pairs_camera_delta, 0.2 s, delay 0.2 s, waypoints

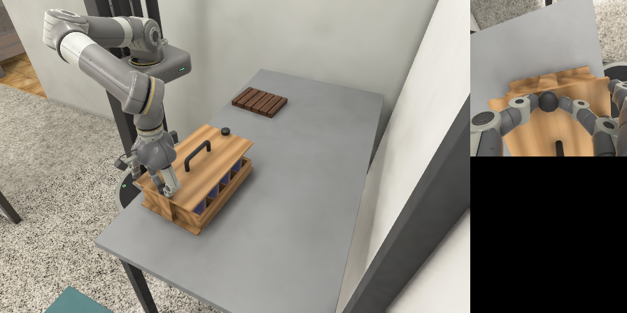R -197 80 817, -1 75 66, -69 -48 54, 26, tips 0 -26 175, 30 94 176, 0 23 177, -30 95 176. Base. Camera 741, 0 -75 -66

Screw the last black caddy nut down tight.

rotation rx=+0.1 ry=-6.3 rz=-5.6 grip=+6 thumb thumb_x=+0 thumb_y=-4 thumb_z=+0 index index_x=+0 index_y=+0 index_z=+0 middle middle_x=+0 middle_y=+4 middle_z=+0 ring ring_x=+0 ring_y=+0 ring_z=+0 | base forward=+0 left=+0 turn_left=+0.0
